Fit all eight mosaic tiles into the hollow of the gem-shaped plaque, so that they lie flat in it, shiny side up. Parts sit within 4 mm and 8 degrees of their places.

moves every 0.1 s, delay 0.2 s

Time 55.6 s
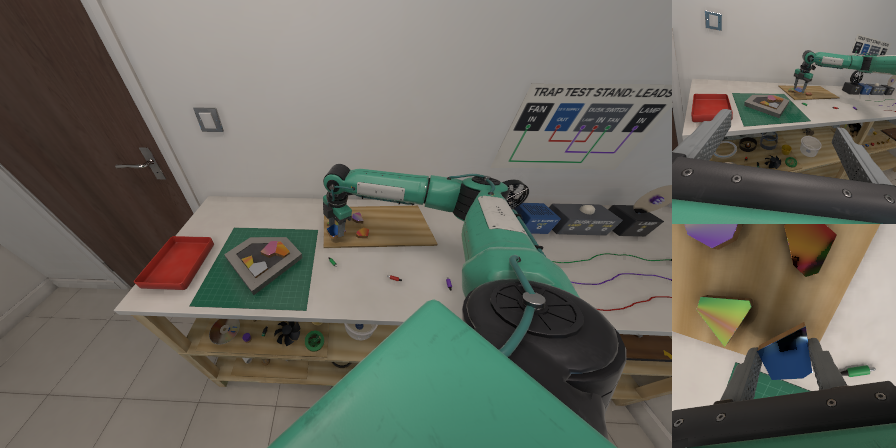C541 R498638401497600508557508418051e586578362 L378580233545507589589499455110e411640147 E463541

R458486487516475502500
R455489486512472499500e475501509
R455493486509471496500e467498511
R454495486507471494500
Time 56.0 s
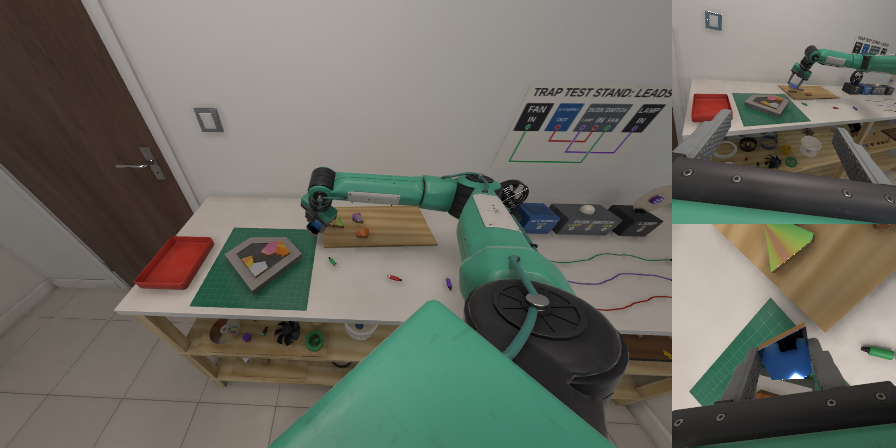C541 R480629395483593533580533449051e582578364 L378580233545507589589499455110e411640147 E463541

R454496486506471493500
R454498486505471493500
R455501486501472491500
R456504486497473488500
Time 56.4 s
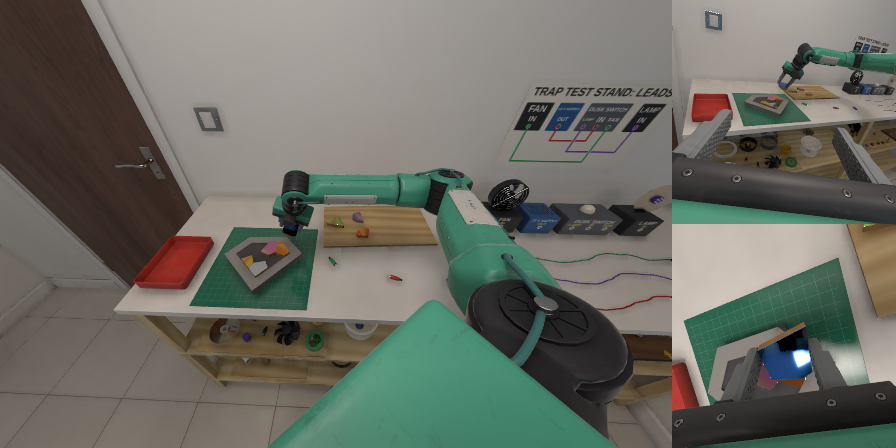C541 R460627389475591534596528493051e566577368 L378579233545507589589499455110e411639147 E463541

R458508487492475485500
R460510488488478483500
R462512488487481484500
R466514489489484487500
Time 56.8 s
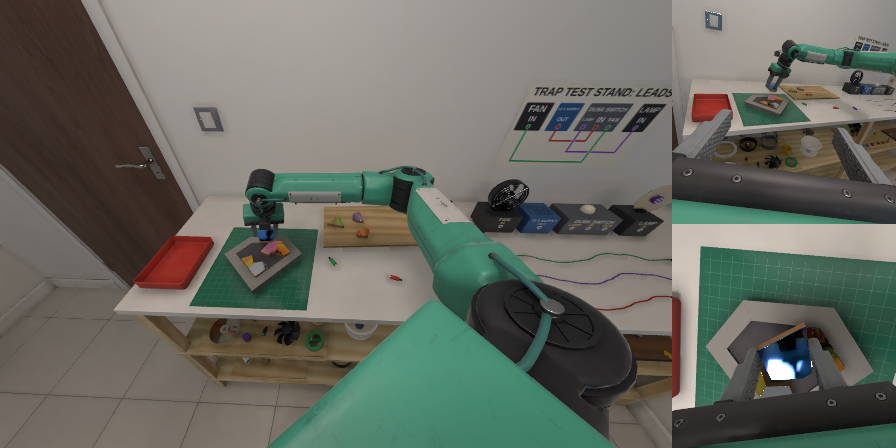C541 R440629383481596520594512533051e543576370 L378579233545507589589499455110e411640147 E463541

R476517492493488491500
R487517495497492496500
R496510498
hold
